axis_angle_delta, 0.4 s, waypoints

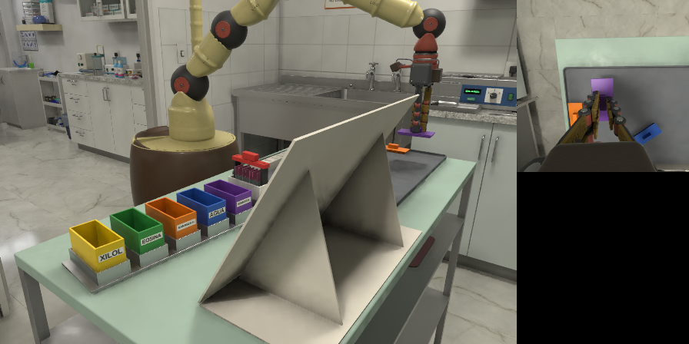R 766 12 990, 2 1 -100, -31 -95 -2, 13. Base. Camera 654 -1190 1226, -28 90 -32, 95 30 0

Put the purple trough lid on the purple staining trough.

position: -8.7 -11.4 5.2; rotation: 0.28 -0.08 -0.96 1.9; gripper: 0.7
base: 0.0 0.0 0.0
